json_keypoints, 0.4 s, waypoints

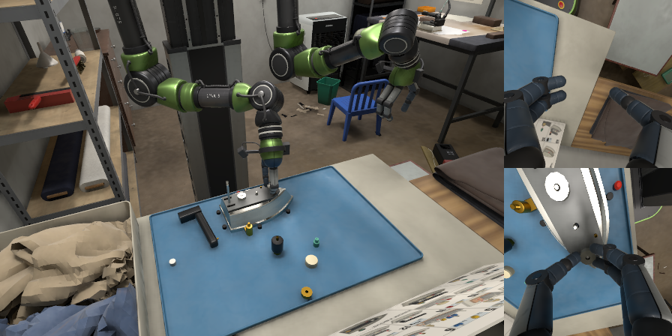R 378 42 883, -3 1 -100, -97 25 3, 13, tips 0 -18 145, 12 11 146, -12 12 146. L 381 422 1018, 0 0 -100, -20 98 0, 60, tips 0 39 137, 12 -38 138, -12 -38 138. Base. Camera 975 -220 1419, -76 26 -59, 36 93 -4
{"right": {"points": [382.1, 40.6, 1002.7, 394.0, 37.4, 882.2, 362.2, 45.6, 883.4], "thumb": [0.0, -18.3, 145.2], "index": [11.5, 11.0, 146.0], "middle": [-11.5, 12.3, 146.0]}, "left": {"points": [380.6, 422.2, 1138.1, 372.5, 461.0, 1018.0, 388.6, 382.8, 1018.2], "thumb": [0.0, 39.1, 136.7], "index": [11.5, -37.9, 138.0], "middle": [-11.5, -37.9, 138.0]}, "base": [0.0, 0.0, 0.000]}

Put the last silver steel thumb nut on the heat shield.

{"right": {"points": [382.1, 40.6, 1002.6, 398.4, 36.2, 882.0, 357.7, 46.8, 883.4], "thumb": [0.0, -23.7, 145.4], "index": [11.5, 16.6, 146.2], "middle": [-11.5, 16.1, 146.3]}, "left": {"points": [380.6, 421.6, 1138.3, 371.8, 460.3, 1018.3, 389.0, 382.6, 1018.3], "thumb": [0.0, 39.2, 136.8], "index": [11.5, -37.3, 137.6], "middle": [-11.5, -37.3, 137.7]}, "base": [-0.3, 0.5, 0.000]}
